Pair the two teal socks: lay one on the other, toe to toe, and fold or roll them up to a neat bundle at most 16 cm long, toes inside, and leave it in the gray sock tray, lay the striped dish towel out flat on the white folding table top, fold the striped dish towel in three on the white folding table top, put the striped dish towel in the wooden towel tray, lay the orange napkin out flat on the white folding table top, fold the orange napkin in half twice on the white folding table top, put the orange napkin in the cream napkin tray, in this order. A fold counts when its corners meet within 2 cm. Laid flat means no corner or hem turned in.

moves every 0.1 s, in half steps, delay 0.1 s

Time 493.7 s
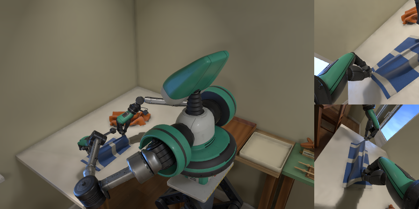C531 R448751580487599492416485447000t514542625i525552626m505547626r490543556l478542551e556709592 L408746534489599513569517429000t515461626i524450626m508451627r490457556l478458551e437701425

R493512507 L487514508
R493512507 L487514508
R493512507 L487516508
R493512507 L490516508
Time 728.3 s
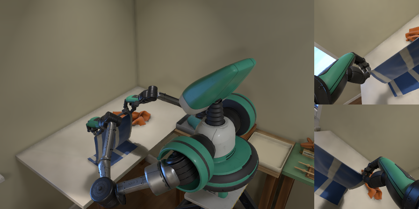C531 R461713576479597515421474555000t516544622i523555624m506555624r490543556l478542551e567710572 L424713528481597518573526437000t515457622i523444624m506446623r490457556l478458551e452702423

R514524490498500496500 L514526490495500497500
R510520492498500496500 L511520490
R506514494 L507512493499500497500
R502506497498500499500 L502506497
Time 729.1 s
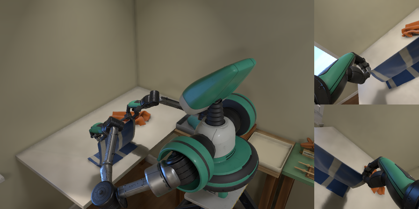C531 R463719574482598513420478556000t516544622i523555624m506555624r490543556l478542551e569711571 L427719526483597515574522436000t515457622i523444624m506446623r490457556l478458551e453703421

hold
L500500500
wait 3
R507504497 L504502498
R510508495 L507506497
R514514493 L509512497498502499500
R515516491498502499500 L512516496
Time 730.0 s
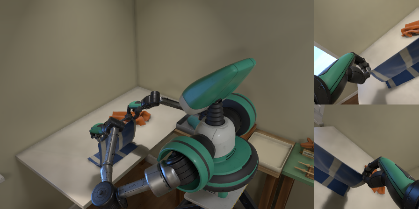C531 R464720573482598513420478556000t516544622i523555624m506555624r490543556l478542551e570712571 L428720526484597515574522436000t515457622i523444624m506446623r490457556l478458551e453704421

R517518492 L512516496498502499500
R517518492 L513516494
R515518491501502498500 L513518494500504500500
R517520489499502497500 L513518494e500500488
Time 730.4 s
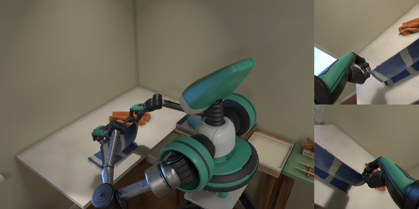C531 R468724572482598512421478557000t516544622i523555624m506555624r490543556l478542551e574714571 L430723525485598514573521435000t515457622i523444624m506446623r490457556l478458551e454705419

R517520489 L515518491498502499500
R515520491498500499500 L515520491498500496500
R510518495497500498500 L512518493
R504516498498500496500 L504514498497500498500
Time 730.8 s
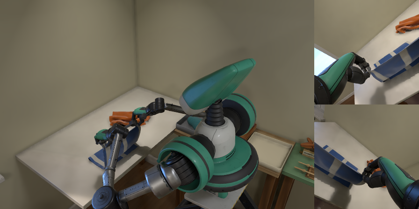C531 R471728570484598512421480558000t516544622i523555624m506555624r490543556l478542551e577716570 L434728523486598514572520434000t515457622i523444624m506446623r490457556l478458551e454706417

R491510506 L493510507497500498500
R480506516499500497500e486492503 L481508514
R478504519498500496500 L478506519498500496500
R479504517496500495500 L478506519496500495500
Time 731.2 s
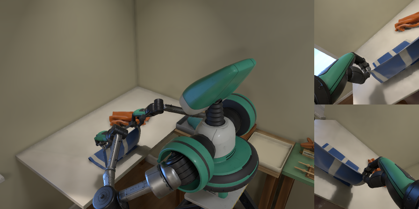C531 R470731571486598511420482558000t516544622i523555624m506555624r490543556l478542551e576715570 L432730524487598512572518433000t515457622i523444624m506446623r490457556l478458551e454706418

R480506516495500497500 L479504517496500495500
R480504516497500498500 L480504516498500496500
R480504516498500496500 L480504516497500498500
R482506517496500495500 L480506516495500497500
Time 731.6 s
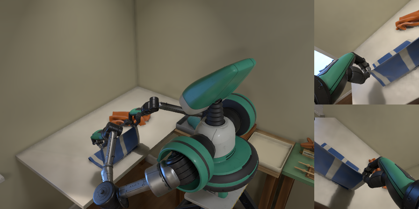C531 R466732574489599508420486558000t516544622i523555624m506555624r490543556l478542551e571714570 L428732528491599509573513433000t515457622i523444624m506446623r490457556l478458551e454706423

R482508517496500495500 L480508516496500495500
R482510517498500496500 L481510514498500496500
R481510514498502496500 L481510514497500498500
R481510514498500496500 L481512514497500498500
